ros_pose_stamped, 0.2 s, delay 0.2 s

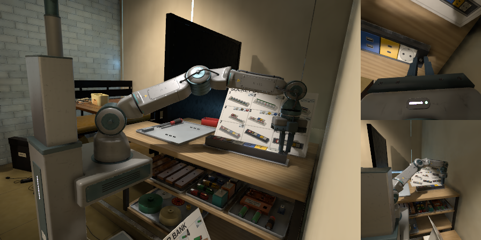R 470 -544 60, 0 0 -100, 56 -83 1, 16. Base. Camera -367 -729 323, 74 64 -22, 66 -75 5
pose: {position: {x: 0.4704, y: -0.5435, z: 0.0600}, orientation: {x: 0.955, y: 0.295, z: 0.001, w: 0.003}}
gripper: {position: 0.0159}
base: {forward: 0.0000, left: 0.0000, turn_left: 0.000}

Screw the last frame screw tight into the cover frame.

pose: {position: {x: 0.4705, y: -0.5438, z: 0.0595}, orientation: {x: 0.957, y: 0.291, z: 0.001, w: 0.002}}
gripper: {position: 0.0000}
